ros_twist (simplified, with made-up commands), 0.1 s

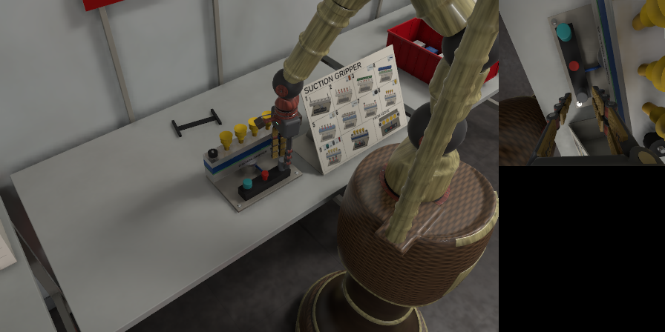R 397 125 93, 0 1 -100, 94 -35 0, 45. Base. Camera -195 831 1018, 50 -48 -72, -70 -72 -1

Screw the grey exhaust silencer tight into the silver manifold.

twist: {linear: {x: -0.025, y: 0.000, z: 0.191}, angular: {x: 0.00, y: 0.00, z: 0.00}}
gripper: {position: 0.045}
cmd_vel: {linear: {x: 0.000, y: 0.000}, angular: {z: 0.00}}
